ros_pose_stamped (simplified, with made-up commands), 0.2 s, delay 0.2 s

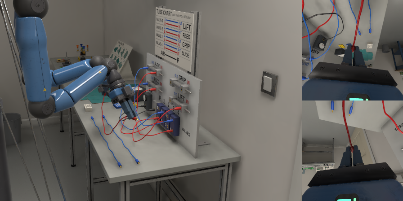R 439 -210 223, 31 -48 -82, 87 49 5, 11. L 433 243 191, 27 52 -81, -89 46 0, 11. Base. Camera 29 -1515 734, 34 89 -31, 94 -35 2
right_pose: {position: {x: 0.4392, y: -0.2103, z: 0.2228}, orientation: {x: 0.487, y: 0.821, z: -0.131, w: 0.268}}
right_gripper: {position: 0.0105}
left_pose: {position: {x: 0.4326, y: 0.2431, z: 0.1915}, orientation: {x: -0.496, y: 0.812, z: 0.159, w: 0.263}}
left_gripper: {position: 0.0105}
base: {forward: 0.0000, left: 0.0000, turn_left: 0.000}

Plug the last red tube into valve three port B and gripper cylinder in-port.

right_pose: {position: {x: 0.4527, y: -0.1974, z: 0.2739}, orientation: {x: 0.308, y: 0.902, z: -0.086, w: 0.291}}
right_gripper: {position: 0.0002}
left_pose: {position: {x: 0.4448, y: 0.1583, z: 0.2098}, orientation: {x: -0.314, y: 0.899, z: 0.100, w: 0.288}}
left_gripper: {position: 0.0000}
base: {forward: 0.0001, left: 0.0000, turn_left: 0.000}
